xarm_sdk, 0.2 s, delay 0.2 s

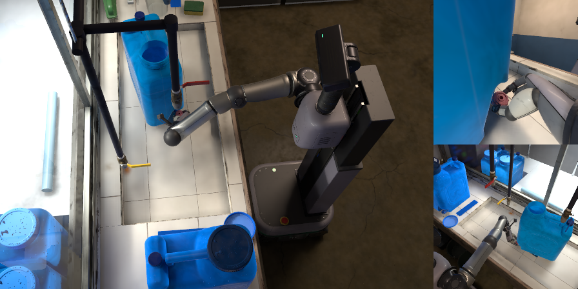R 571 -200 -14, 26 -67 -69, -90 -43 8, 17, tips 14 20 104, 12 61 105, 5 38 53, -8 37 47. Camera 596 772 1566, -9 -45 -89, -99 12 4
arm.set_servo_cartesian([571.1, -199.8, -13.7, 173.5, -45.9, -60.0])
arm.set_gripper_position(179)
arm.move_thumb(13.5, 19.5, 104.3)
arm.move_index(11.9, 60.6, 104.8)
arm.move_middle(5.3, 37.7, 53.0)
arm.move_ring(-8.5, 36.6, 46.8)

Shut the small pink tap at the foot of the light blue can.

arm.set_servo_cartesian([571.2, -199.4, -13.7, 173.5, -45.8, -60.0])
arm.set_gripper_position(252)
arm.move_thumb(13.7, 14.6, 104.5)
arm.move_index(11.8, 66.3, 104.9)
arm.move_middle(5.4, 37.7, 52.9)
arm.move_ring(-8.4, 36.2, 47.1)
